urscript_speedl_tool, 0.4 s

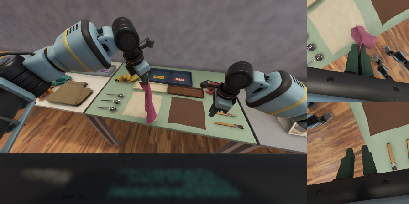R 280 402 286, 1 100 0, 35 -1 94, 16. L -44 295 394, 18 95 24, 57 10 -81, 2. Base. Head 0 49. Camera 1437, 0 75 66, 100 0 0

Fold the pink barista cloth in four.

speedl(in_tool([0.000, 0.000, 0.000, 0.00, 0.00, 0.00]), a=5) # right
rq_move(218) # right
speedl(in_tool([0.003, 0.037, -0.133, -0.18, -0.17, -0.17]), a=5) # left
rq_move(245) # left
set_base([0.000, 0.000, 0.000])
set_head([0.00, 0.00])
